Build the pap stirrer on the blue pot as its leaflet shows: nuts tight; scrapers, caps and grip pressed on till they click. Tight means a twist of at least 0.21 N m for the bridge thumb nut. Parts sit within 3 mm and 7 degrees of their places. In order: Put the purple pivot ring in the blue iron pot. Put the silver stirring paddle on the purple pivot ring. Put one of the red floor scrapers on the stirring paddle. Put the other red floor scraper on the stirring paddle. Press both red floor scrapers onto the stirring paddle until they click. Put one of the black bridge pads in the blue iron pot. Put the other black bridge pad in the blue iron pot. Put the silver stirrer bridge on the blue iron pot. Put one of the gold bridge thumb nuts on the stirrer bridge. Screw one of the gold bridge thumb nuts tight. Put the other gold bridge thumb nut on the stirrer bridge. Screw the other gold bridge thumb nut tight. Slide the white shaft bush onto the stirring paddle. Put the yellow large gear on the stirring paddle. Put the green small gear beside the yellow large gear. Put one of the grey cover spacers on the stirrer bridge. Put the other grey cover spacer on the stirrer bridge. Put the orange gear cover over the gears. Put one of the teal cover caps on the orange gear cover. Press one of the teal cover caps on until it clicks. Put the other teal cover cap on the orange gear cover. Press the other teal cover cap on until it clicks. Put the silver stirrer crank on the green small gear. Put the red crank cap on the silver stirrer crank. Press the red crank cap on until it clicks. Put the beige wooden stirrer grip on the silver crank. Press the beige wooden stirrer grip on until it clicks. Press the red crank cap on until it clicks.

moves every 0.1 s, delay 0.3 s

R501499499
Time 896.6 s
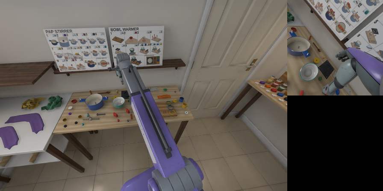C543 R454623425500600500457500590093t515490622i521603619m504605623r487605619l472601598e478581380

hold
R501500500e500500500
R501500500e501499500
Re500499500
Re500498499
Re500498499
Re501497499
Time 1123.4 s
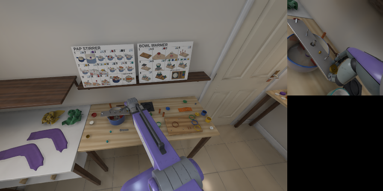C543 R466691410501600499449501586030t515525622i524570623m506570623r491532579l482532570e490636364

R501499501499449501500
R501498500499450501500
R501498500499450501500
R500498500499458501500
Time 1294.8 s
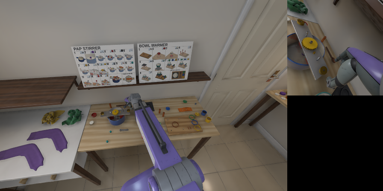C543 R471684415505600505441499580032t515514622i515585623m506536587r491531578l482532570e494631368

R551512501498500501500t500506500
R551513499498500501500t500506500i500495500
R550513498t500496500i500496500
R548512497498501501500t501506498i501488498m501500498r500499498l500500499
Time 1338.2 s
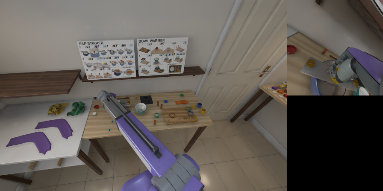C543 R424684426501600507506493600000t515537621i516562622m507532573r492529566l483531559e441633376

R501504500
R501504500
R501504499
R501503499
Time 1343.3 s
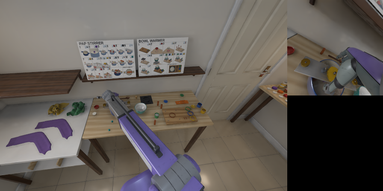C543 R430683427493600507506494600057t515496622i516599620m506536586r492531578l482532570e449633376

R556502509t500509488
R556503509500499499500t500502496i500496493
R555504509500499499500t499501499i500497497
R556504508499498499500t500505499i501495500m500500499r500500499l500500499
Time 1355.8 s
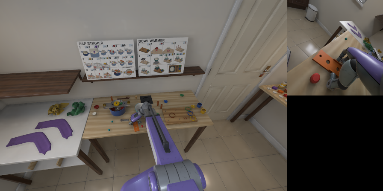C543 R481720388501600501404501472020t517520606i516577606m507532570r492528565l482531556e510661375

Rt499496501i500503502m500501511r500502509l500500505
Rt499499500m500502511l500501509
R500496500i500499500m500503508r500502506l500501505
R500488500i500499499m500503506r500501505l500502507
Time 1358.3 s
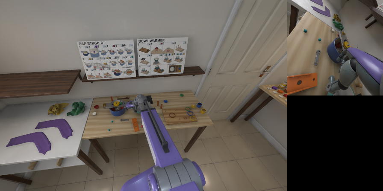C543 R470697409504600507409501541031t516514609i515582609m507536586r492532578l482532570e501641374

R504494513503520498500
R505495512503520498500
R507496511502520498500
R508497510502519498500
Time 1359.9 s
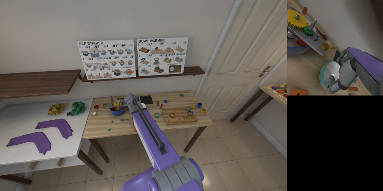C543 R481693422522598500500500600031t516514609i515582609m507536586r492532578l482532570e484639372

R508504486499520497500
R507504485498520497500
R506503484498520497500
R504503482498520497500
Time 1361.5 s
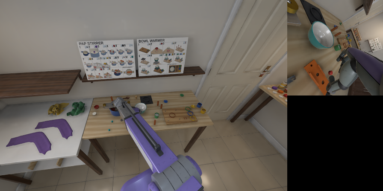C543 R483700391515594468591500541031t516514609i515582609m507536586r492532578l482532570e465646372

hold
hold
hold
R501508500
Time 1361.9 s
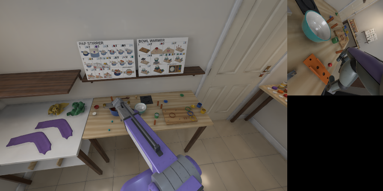C543 R481700387511593465596500529031t516514609i515582609m507536586r492532578l482532570e463647372

R500518500499501500500
R500528500499502500500
R500534500500502501500
R500531500500502501500
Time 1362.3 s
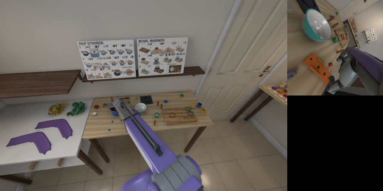C543 R481703386511593464596500529031t516514609i515582609m507536586r492532578l482532570e463648372

R500525500
R501518499
R501512499
R501506500
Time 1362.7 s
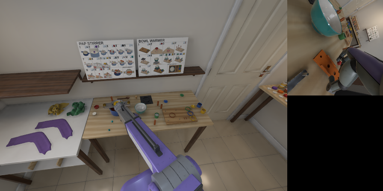C543 R481716387510592463597500526031t516514609i515582609m507536586r492532578l482532570e463659374

R501504500
Rt500499501
Ri500500501
Rt501502499i501498498
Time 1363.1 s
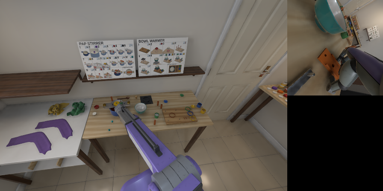C543 R481719387510593463597500526031t515514608i515582609m507536586r492532578l482532570e463663375

Rt501506498i501495497
Ri501495497
Rt501505498i501494498
Rt502504498
R500498500t502504498i501496500
R500495499t501504499i501495500
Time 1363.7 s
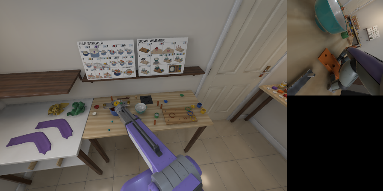C543 R481720387510593463597500526025t515518606i516580606m507536586r492532578l482532570e463664375

R500491499500500500500t499502500i500498499
R501489500t499506499i500494497m500499497r500499496l501500498
R501486500t500510498i501490496m500498496l501499496
R501484500m500498496r500499496l502499496
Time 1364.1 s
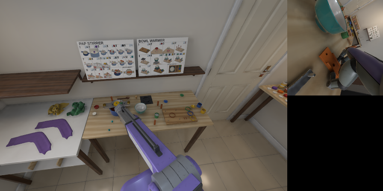C543 R481719387510593463597500526020t517522605i517577606m507536586r492532578l482532570e463663374

R501484499t501511497i501490497m500498496r500499496l502499496
R501486499m500498496r500499496l502500496
R501491500m500499496r500499496l501499496
Rm500499496r500499496l501499496
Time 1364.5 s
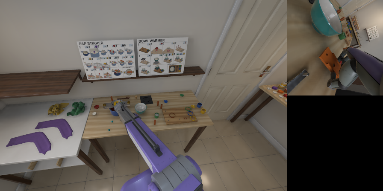C543 R481714387510593463597500526019t516522605i517576604m507535583r492531575l483531566e463658374

Rm500499496r500499496l500500497
Rm500499496r500499496
R501497500m500499496r500499496l500500498
R501486500m500500496r500500496l500500498
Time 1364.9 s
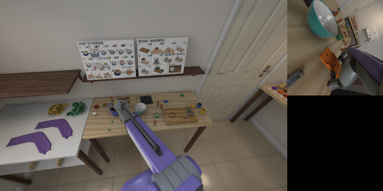C543 R481710386510593463597500526018t516522605i517576604m507533577r492529570l484530561e463655374

R500475500500499500500
R495469504500494500500
R488469511500489500500m500500498r500500497
R483475516499484500500
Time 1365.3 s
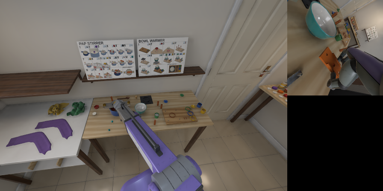C543 R481707387510593463597500526017t516522605i517576604m507532572r492529566l483530558e463654374

R480482518499481500500
R479486519499480500500
R480487518500480500500
R480487518500480500500
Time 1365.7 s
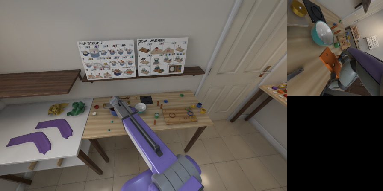C543 R476695392516592465590500543017t516522605i517576604m507532570r492529565l483530557e459644374

R480487519500480500500
R479487519500481499500
R479487519500480500500
R480487518500480500500
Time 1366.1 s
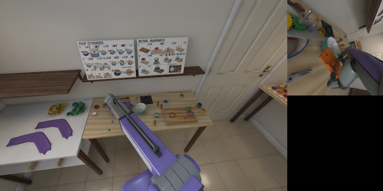C543 R467690400526592470574501567017t516522605i517576604m507532570r492529564l483530557e451639374

R481486518500480500500
R481486518500480500500
R480486519501480500500
R480488518501480500500
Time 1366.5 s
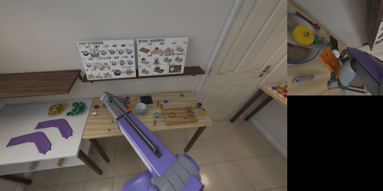C543 R458685408535591478552501585017t516522605i517576604m507532570r492529564l483530557e446635374

R480490518500480500500
R481492518500481500500
R481493518500481500500
R481495518501481500500
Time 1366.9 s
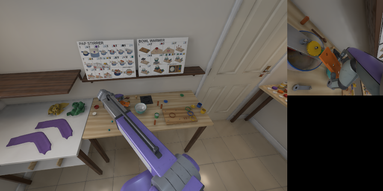C543 R450679417541591489525501597017t516522605i517576604m507532570r492529564l483530557e442630375

R483497516501482500500
R488504512500486501500
R493510507500492501500
R498509503500496501500
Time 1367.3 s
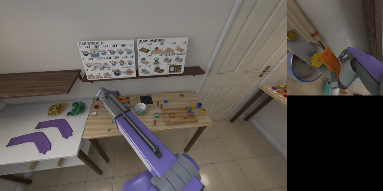C543 R441677425544590500498501600017t516522605i517576604m507532570r492529564l483530557e439628377

hold
hold
hold
hold
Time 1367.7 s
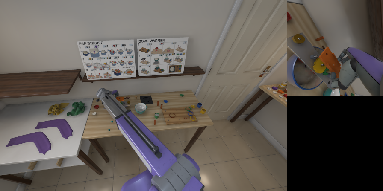C543 R438680428543590505486501599017t516522605i517576604m507532570r492529564l483530557e439631379

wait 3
R502505500500501499500
R502511501t502511496i501490498l501501500
R502513501500501499500
R502511500
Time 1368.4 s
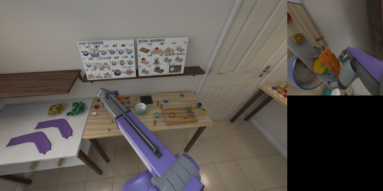C543 R438680428543590505487501599017t516522605i517576604m507532570r492529564l483530557e440631379

R501506499
hold
hold
hold
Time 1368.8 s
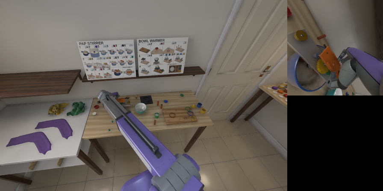C543 R439686428544590504488501599017t518523605i516577605m507532570r492529564l483531556e439635380

R502499500500499500500
R502499500500498500500
R502499500499497500500
R502499500500497500500
R501499500
R501500499
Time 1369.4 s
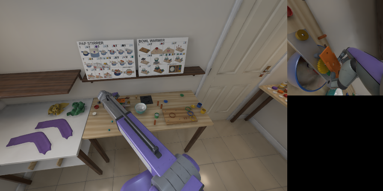C543 R439686428544589505486501599017t518523605i516577605m507532570r492529564l483531556e439636379

hold
R501500499
R501500499
R502501499
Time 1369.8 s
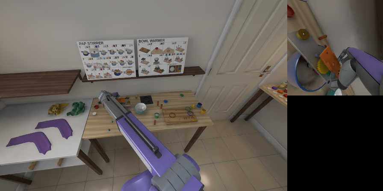C543 R439686429544589506484501599017t518523605i516577605m507532570r492529564l483531556e440636379

R502501500t500510496l500500501
hold
R501500500
R501500500
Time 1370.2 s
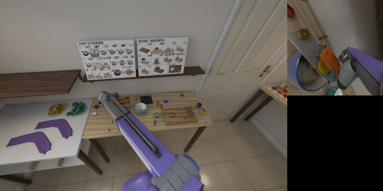C543 R439687428544589506484501599017t518523605i516577605m507532570r492529564l483531556e440637379

R501501500
hold
hold
hold
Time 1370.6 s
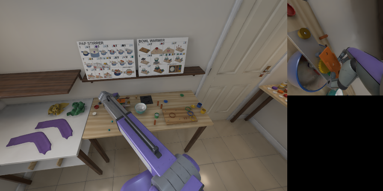C543 R439688429544589506484501599017t517522605i516577605m507532570r492529564l483531556e440637379

R501499499
hold
R501500500501500501500
R501501500
R501501499
R501501499
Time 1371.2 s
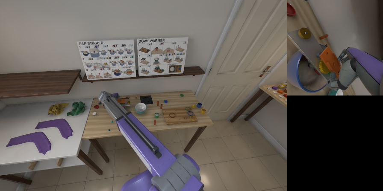C543 R439688429544589506484501599017t517522605i516577605m507532570r492529564l483531556e440638379

hold
R502500500
R502501500
R502501500t499510497i502489497
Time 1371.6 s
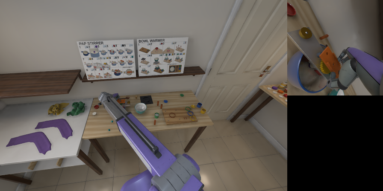C543 R439689428544590507484500599017t517522605i516577605m507532570r492529564l483531556e440639379

R501501500
R500500500
R501501499
hold
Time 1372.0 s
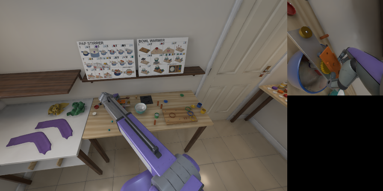C543 R439690429544590507484500599017t517522605i517577605m507532570r492529564l483531556e440639379

hold
hold
R501494500
R501490500
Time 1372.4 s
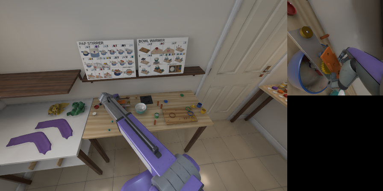C543 R439691429544590507484500599017t516522605i517576605m507532570r492529564l483531556e440640379

R501491499
hold
hold
hold
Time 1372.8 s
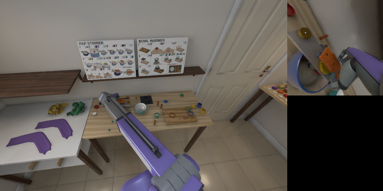C543 R439688429544590507484500599017t516522605i517576605m507532570r492529564l483531556e440639379

R501499500500502500500
R501499501501503500500
R501499501501503500500
R501500500501503500500
R501501500t502511497
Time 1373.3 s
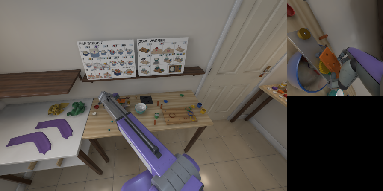C543 R439688429544590506486500599017t516522605i517576605m507532570r492529564l483531556e440638379

R501501500
R501501499
R501501499
hold
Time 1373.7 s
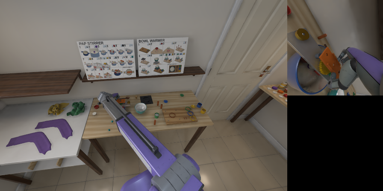C543 R439689429544590506489499599017t516522605i517576605m507532570r492529564l483531556e439639379

R502500500
R502501500
hold
R501500500
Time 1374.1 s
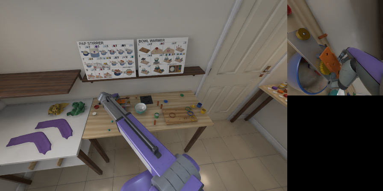C543 R438689429544590506489499599017t516522605i517576605m507532570r492529564l483531556e439639379

R500500500
R501501500
R501501499
R502500499
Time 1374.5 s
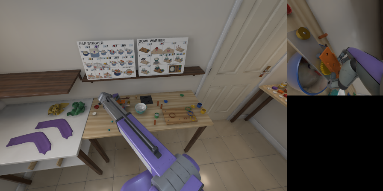C543 R439690429544590506489499599017t516522605i517576605m507532570r492529564l483531556e439640380

hold
hold
hold
R501503499
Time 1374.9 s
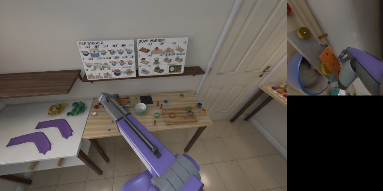C543 R439691429544590506489499599017t516522605i517576605m507532570r492529564l483531556e439641380

R501506499500499499500
R501504499
hold
hold
Rt501506498i500495498
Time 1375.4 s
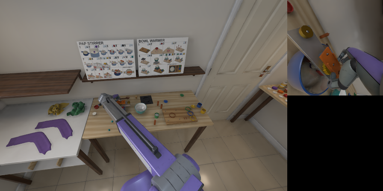C543 R439693429545589506488499599017t516522605i517576605m507532570r492529564l483531556e438642379

Rt500501500i500501500r500500501
Rt500499500r500500501
Rt500499501r500500499
Rt500499501i500501500r500500499
Rt500499501
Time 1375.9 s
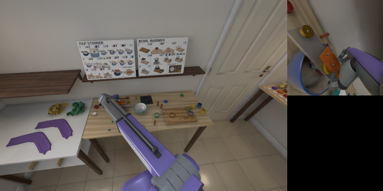C543 R439693429545589506488499599018t516522605i517578605m507532570r492529565l483531557e438642379

Rt499496502i499504504
Rt499496501
Rt499496501i499502502m500501506r500500503l500500502
Ri500499499m500502509l500500508
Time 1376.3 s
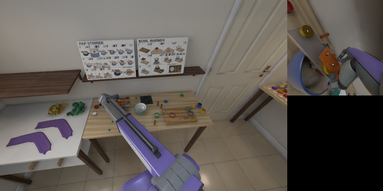C543 R439693429545589506488499599021t516520606i517579606m507532570r492529565l483531557e438642379

R501495499m500502509r499502509l500499508
R501486499i500499499m500503509l499501506
R501477500m499502507r499501504l500501503
R502469500m499502506r499501503l500501502
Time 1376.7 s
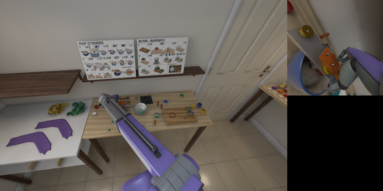C543 R439692429545589506488499599027t515516608i516581608m507533577r493529568l483531561e438642379

R502468500r500501503l500501502
R502474499r500501503l500501502
R501484500r500500503l500501505
R501492500
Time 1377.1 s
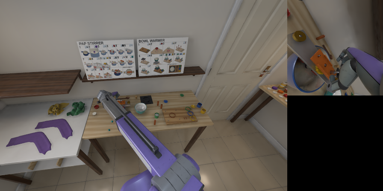C543 R439682429545589506488499599028t515515608i516580607m506536585r491531575l482531566e439635379

Rr500500501
hold
hold
Rt500499500i500501501m500500501
